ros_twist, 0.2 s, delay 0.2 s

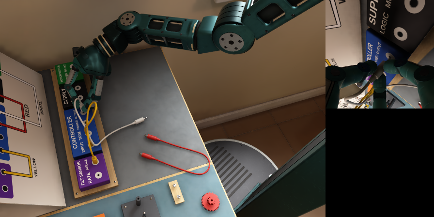R 420 385 74, -30 63 -72, -64 -69 -34, 10, tips 0 -13 152, 13 8 152, -10 6 152. Base. Camera -5 544 757, 35 -39 -85, -68 -73 6

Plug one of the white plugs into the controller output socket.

twist: {linear: {x: -0.001, y: -0.001, z: -0.010}, angular: {x: 0.00, y: 0.00, z: 0.00}}
gripper: {position: 0.000}
thumb: {thumb_x: 0.000, thumb_y: 0.004, thumb_z: -0.006}
index: {index_x: -0.005, index_y: -0.003, index_z: -0.009}
middle: {middle_x: 0.004, middle_y: -0.004, middle_z: -0.008}
cmd_vel: {linear: {x: 0.000, y: 0.000}, angular: {z: 0.00}}
